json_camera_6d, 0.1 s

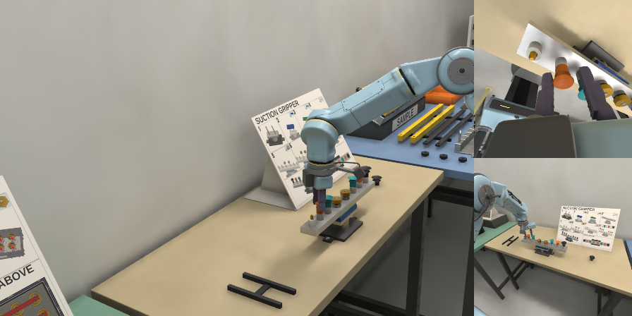R 206 116 1380, 4 94 35, -16 -34 93, 32. Base. Camera 715, -5 -94 -34
{"arm": {"position": [0.206, 0.116, 1.380], "rotation": [-0.986, 0.096, -0.137, -0.162, -0.336, 0.928], "gripper": 0.032}, "base": [0.000, 0.000, 0.000]}

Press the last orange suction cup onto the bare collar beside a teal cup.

{"arm": {"position": [0.206, 0.112, 1.377], "rotation": [-0.986, 0.097, -0.138, -0.163, -0.336, 0.928], "gripper": 0.043}, "base": [0.000, 0.000, 0.000]}
